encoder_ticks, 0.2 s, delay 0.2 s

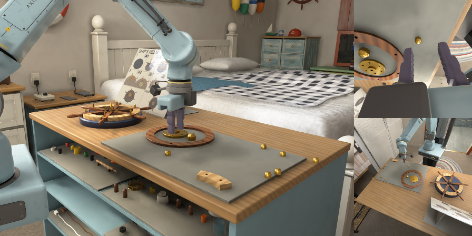R joints -19 37 -38 110 18 51 10, 531 -75 98, -1 -1 -100, -88 -48 1, 36. Torso joints 505. Base. Camera 95 -767 332, 51 82 -25, 85 -53 1
1836,2473,1613,3298,2255,2632,2166,36,505,0,0,2048

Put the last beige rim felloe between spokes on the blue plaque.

1991,2530,1607,3231,2281,2666,2122,36,505,0,0,2048
